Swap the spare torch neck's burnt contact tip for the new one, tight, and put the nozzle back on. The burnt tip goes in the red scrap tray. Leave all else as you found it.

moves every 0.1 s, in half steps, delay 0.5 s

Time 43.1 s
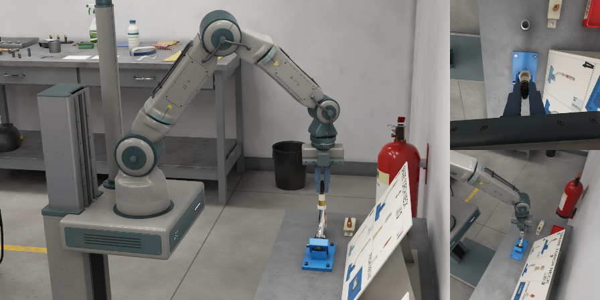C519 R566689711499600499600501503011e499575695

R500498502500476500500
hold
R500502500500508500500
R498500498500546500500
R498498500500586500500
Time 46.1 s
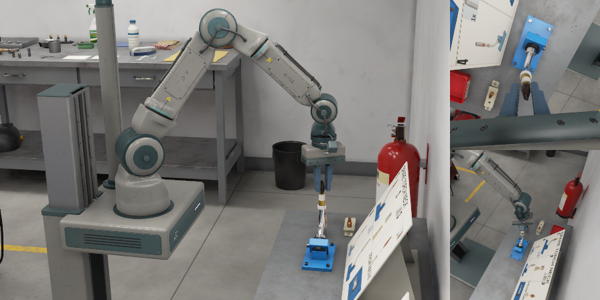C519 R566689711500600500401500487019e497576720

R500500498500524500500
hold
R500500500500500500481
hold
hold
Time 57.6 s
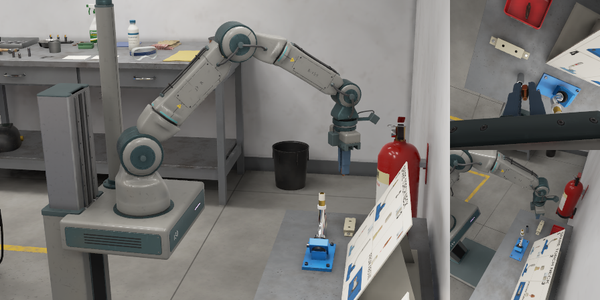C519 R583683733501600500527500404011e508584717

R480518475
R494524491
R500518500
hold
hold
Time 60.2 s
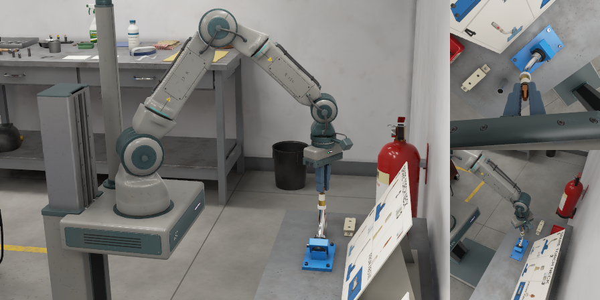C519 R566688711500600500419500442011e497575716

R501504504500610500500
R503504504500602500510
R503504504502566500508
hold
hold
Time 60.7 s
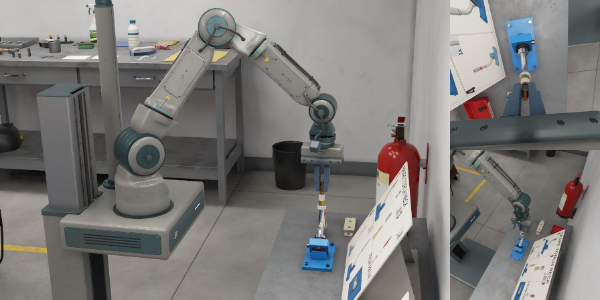C519 R566688711500600500407500537011e497576725

R500500498500494500500
R500500500500456500500
R500500500500414500500
R500498498500394500500
R500498500500392498500
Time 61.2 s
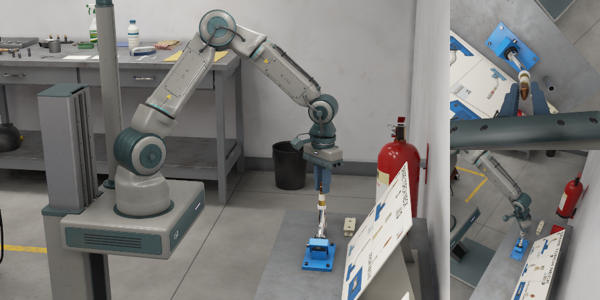C519 R566689711500600500443500582019e497579732

R500498500500390498500
R500498500500390500500
R500500500500392500500
R500500500500392500500
R500498500500390500500
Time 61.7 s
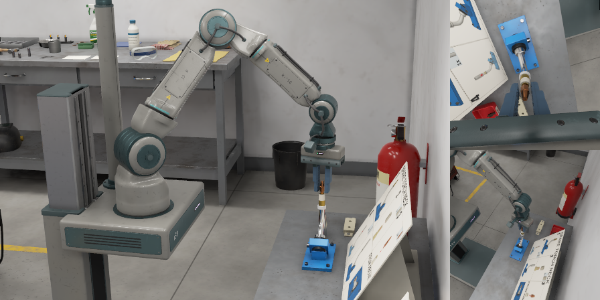C519 R566689711500600500406500534019e497577726

R500498500500390500500
R500500500500392500500
R500500500500392500500
R500500498500390500500
R500500498500390500500
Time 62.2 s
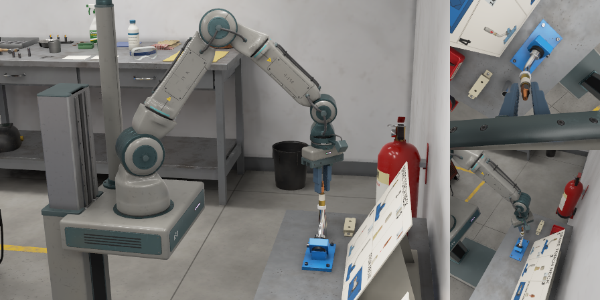C519 R566689711500600500421500439019e497575717

R500500500500392500500
R500498500500392500500e500500478
R500498500500390500500
R500500500500390498500
R500500500500392498500
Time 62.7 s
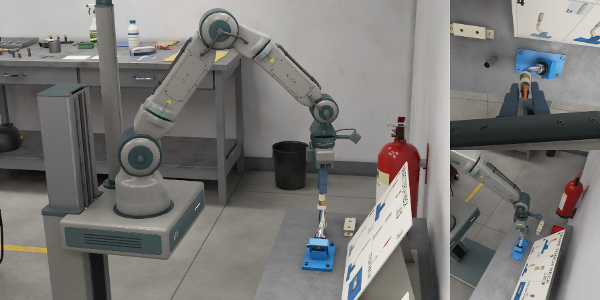C519 R566689711500600500510500400019e498574709

R500500500500392500500
R500500500500390500500
R500500500500390500500
R500500500500392500500
R500498500500392500500
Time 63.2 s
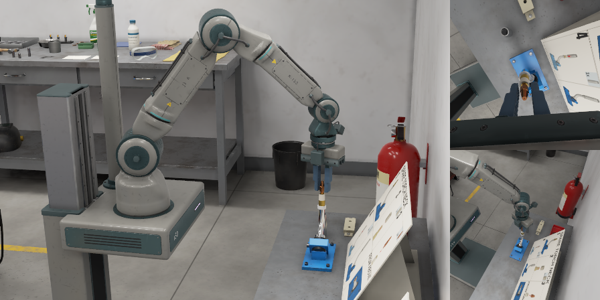C519 R566689711500600500589500455019e498574701

R500498498500390500500
R500500498500398500500
R500500500500436500500
R500500502500476500500
R500500500
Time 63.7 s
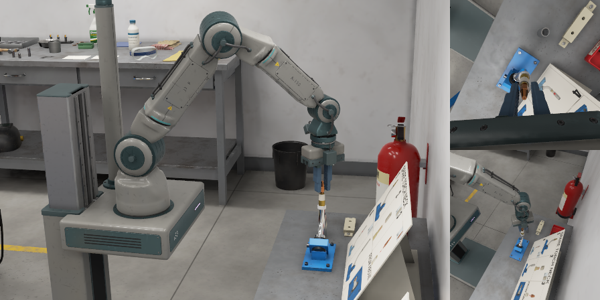C519 R566688712500600500586500551019e499575693

R500500500500500500481
hold
hold
hold
hold
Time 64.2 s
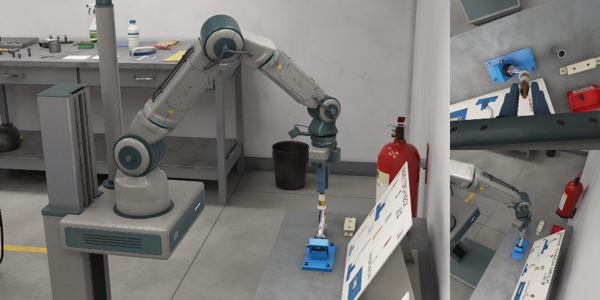C519 R566688712500600500542500591019e500577686

hold
R500500500500546500500
R500500500500590500500
R500500500500608500500
R500500502500608500500
R500500502500610500500
R500502502500610500500
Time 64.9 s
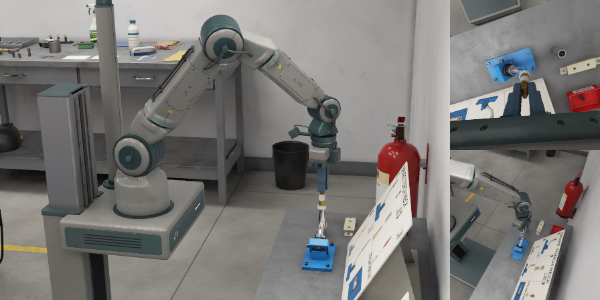C519 R566688711500600500545500589011e500577687

R502502502500610500500
R502502502500608500500
R502502502500608500500
R502502502500610500500
R502502502500610500500e498498539
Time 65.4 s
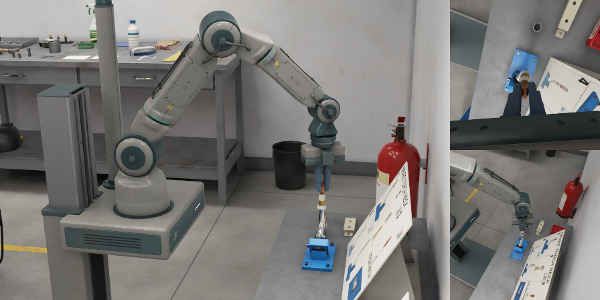C519 R566688711500600500599500510011e499575694

R504502501500610500500
R504502501500610500500
R504502501500608500500
R504502501500608500500
R504502501500610500500
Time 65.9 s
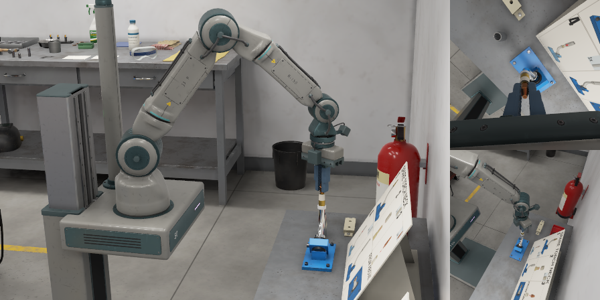C519 R566688711500600500562500422011e498574702

R504502501500610500500
R504502501500610500500
R504502499500610500500
R504502499500608500500
R504502499500608500500
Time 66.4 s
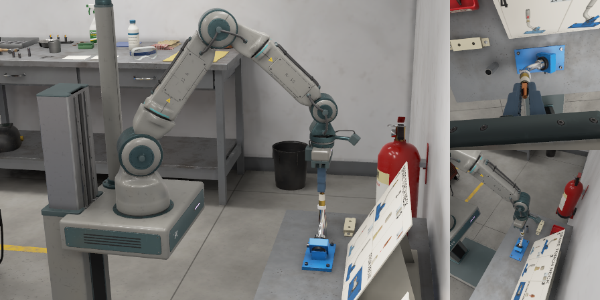C519 R565688711500600500458500409011e497574713

R502504500500610500500
R502504500500610500500
R502504500500610500500
R502504500500610500500e501516542
R500504500500602500510
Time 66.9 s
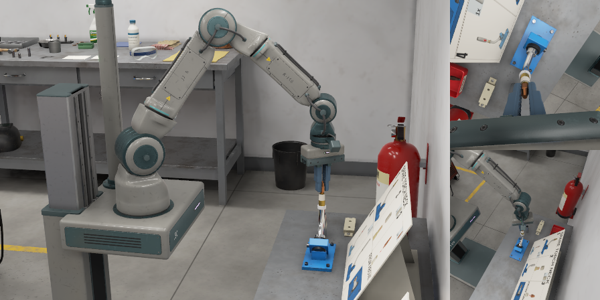C519 R566688712500600500403500477011e497575719

R500504500500564500508
hold
hold
R500500498500492500500
R500500500500456500500
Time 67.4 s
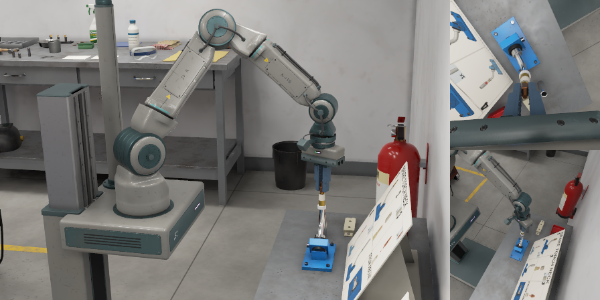C519 R566688711500600500429500570012e497578729

R500498500500416500500
R500498498500394500500
R500500498500390500500
R500500500500390500500
R500500500500390500500
